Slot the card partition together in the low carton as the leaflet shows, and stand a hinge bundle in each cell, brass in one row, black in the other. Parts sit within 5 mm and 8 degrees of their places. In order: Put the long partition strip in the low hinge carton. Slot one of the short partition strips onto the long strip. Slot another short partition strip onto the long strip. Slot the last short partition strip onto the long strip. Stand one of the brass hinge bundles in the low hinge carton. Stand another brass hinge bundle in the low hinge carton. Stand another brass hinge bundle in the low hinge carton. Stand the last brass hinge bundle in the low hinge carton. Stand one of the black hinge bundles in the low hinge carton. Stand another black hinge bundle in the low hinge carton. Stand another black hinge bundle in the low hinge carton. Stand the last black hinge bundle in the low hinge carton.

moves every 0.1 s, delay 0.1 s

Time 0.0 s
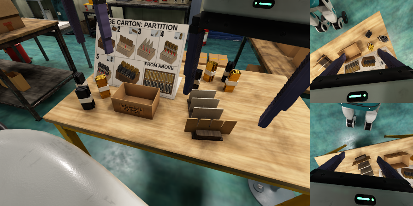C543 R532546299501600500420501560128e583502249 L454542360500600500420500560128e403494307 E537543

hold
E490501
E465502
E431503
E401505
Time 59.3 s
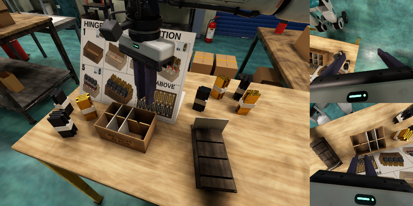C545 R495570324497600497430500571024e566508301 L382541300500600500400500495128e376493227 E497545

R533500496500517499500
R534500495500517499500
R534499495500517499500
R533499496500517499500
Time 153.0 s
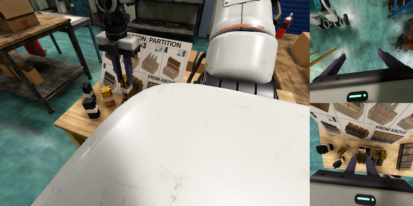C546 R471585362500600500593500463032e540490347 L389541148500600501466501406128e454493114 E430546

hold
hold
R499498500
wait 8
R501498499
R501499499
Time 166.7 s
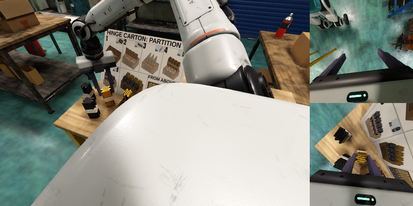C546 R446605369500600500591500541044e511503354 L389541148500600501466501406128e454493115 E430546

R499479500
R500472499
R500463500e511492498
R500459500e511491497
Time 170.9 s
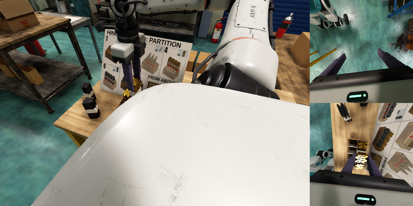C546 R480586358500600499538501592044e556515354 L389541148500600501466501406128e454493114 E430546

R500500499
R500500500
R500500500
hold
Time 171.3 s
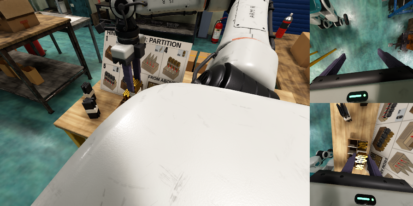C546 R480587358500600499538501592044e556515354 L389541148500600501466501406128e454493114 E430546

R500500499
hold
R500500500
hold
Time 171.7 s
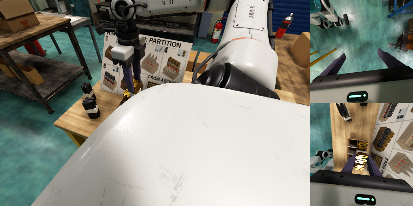C546 R480588358500600499538501592044e556515354 L389541148500600501466501406128e454493114 E430546

hold
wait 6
R500499500
R500501500
R500503500
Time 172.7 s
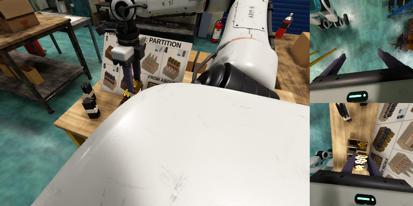C546 R480589358500600500538501592044e555515354 L389541148500600501466501406128e454493114 E430546

R500505500
R500506499
R500507499
R501508500
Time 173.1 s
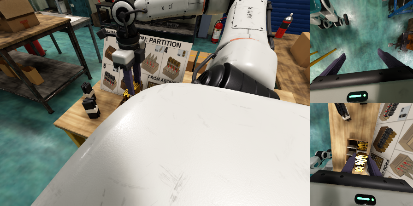C546 R480592358500600500538501592044e555516354 L389541148500600501466501406128e454493114 E430546

R501508500
R500508499
R500508499
R500508499
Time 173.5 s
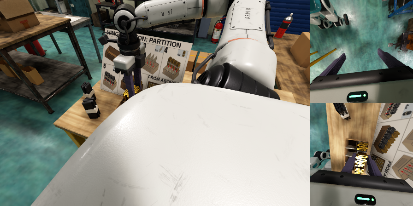C546 R480597358500600500538501592044e555516355 L389541148500600501466501406128e454493114 E430546

R500508499
R500508500
R501507500
R501506500
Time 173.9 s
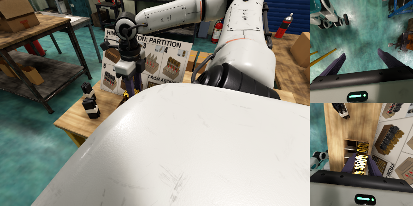C546 R480601358500600499538501592044e554518355 L389541148500600501466501406128e454493114 E430546

R500504500
R500503500
R500502500
hold
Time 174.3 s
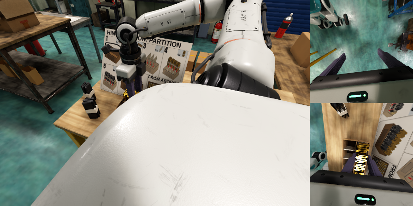C546 R480604358500600500538501592044e554518356 L389541148500600501466501406128e454493114 E430546

hold
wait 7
R500500499500499500514
R500500499500499500512
R501499499500500500500
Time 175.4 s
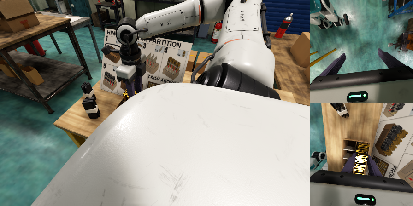C546 R480604358500600500538500593044e554519356 L389541148500600501466501406128e454493114 E430546

hold
hold
hold
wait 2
R500495500
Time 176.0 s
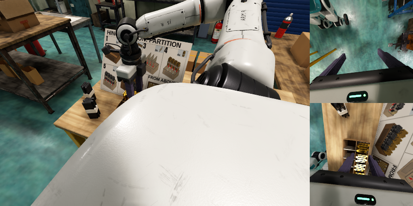C546 R480604358500600500538500593056e554518356 L389541148500600501466501406128e454493115 E430546

R500489500
R499481500
R499476500
R500474500
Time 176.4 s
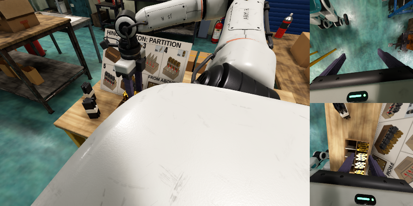C546 R480598358500600500538501593056e554517355 L389541148500600501466501406128e454493115 E430546

R500474500
R500479500
R501485500
R501492500
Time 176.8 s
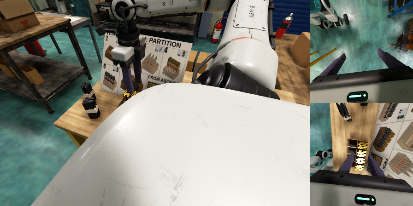C546 R480588358500600500538500593056e556515354 L389541148500600501466501406128e454493115 E430546

hold
hold
hold
B497500500
B485500500
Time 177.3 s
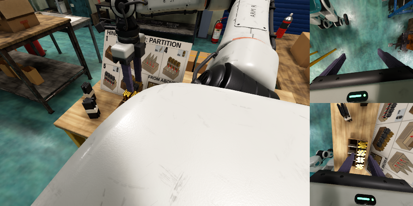C546 R480587358500600500538500593056e556514354 L389541148500600501466501406128e454493115 E430546

R500500500 B469500500
B455500499
B448500499
B448500499
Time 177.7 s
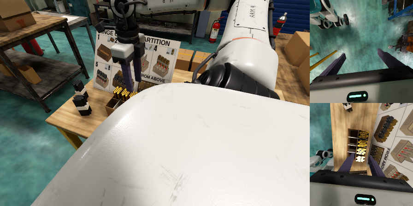C546 R480587358500600500538501592056e553515355 L389541148500600501466501406128e452493116 E430546

B454500499
B466500500
B483500500
hold
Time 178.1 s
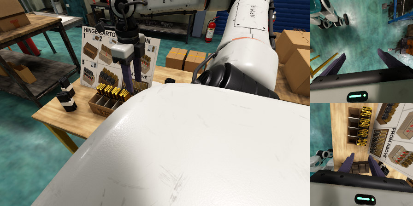C546 R480586358499600500538501593056e554514354 L389541148500600501466501406128e453493115 E430546

hold
hold
hold
hold
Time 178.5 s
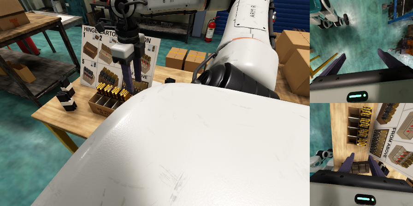C546 R480587358500600500538500593056e556514354 L389541148500600501466501406128e454493115 E430546

R500500500
hold
hold
hold
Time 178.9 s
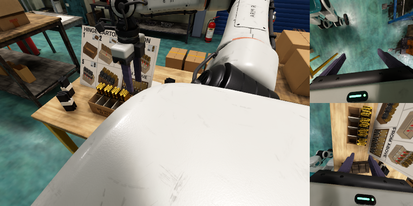C546 R480587358500600500538501593056e556514354 L389541148500600501466501406128e454493115 E430546

hold
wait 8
R504500500500503500500
R509500501500505500500
R514500501500508500500
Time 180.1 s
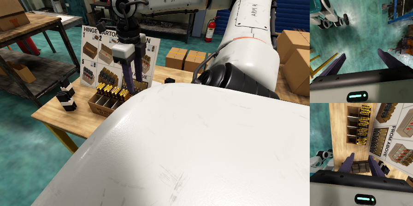C546 R481587358500600500541500591056e556513353 L389541148500600501466501406128e454493114 E430546

R518500501500511500500
R524500502500514500500
R529500503500516500500
R531500502500516500500
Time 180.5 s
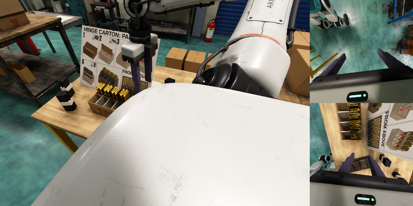C546 R491587359499600500557500582056e563506347 L389541148500600501466501406128e454493115 E430546

R530500502500517500500
R529499504500517500500
R529499506500517499500
R529499509499517499500
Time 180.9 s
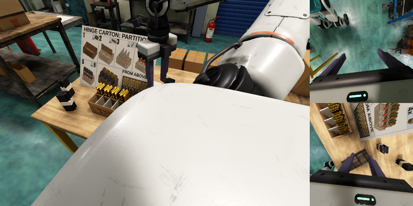C546 R504587361499600500576501565056e571498336 L389541148500600501466501406128e454493115 E430546

R528500512499517500500
R528501513500517500500
R527501513500517499500
R526500515500516499500
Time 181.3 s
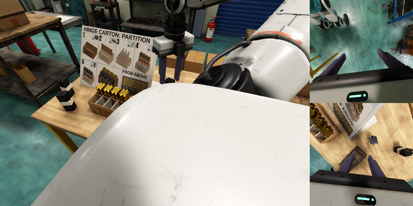C546 R516587366499600499590501543056e576495328 L389541148500600501466501406128e454493115 E430546

R526500517501517499497
R526500517501517500500
R526499518500517500500
R525500518500517499500
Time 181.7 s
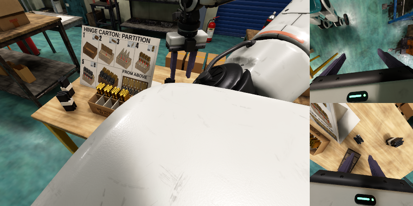C546 R527587373499600500598501519056e578493324 L389541148500600501466501406128e454493115 E430546

R524501518500517499500
R524500518500516500500
R525499518500516500500
R525499517501517499500e502503501
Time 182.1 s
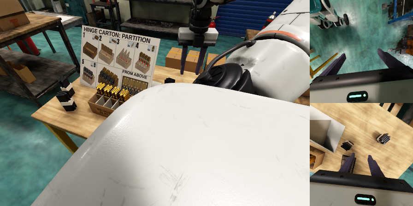C546 R538587382499600499600501493053e579493323 L389541148500600501466501406128e454493115 E430546

R524501517501517499500e501503502
R524500518500517500500
R524499519500517500500
R524499518500517499500
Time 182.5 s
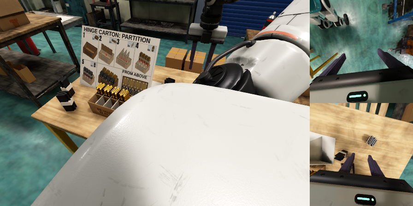C546 R549587389499600500594501467053e579494324 L389541148500600501466501406128e454493115 E430546

R525500518500517499500
R525502518500517500500
R522506517501516500500
R515512512501511499500
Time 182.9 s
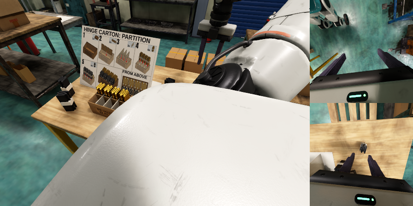C546 R560587397499600500583501444053e578496328 L389541148500600501466501406128e454493115 E430546

R509516507500506499500
R503515503
R501511501
R500505501
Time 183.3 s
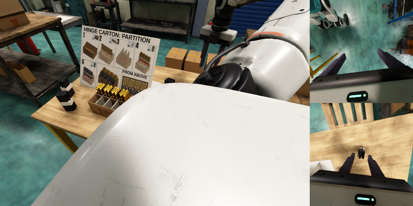C546 R563593400499600500578500437053e577499331 L389541148500600501466501406128e454493114 E430546

R500501500
hold
hold
R500500500
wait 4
R500504500500500500497
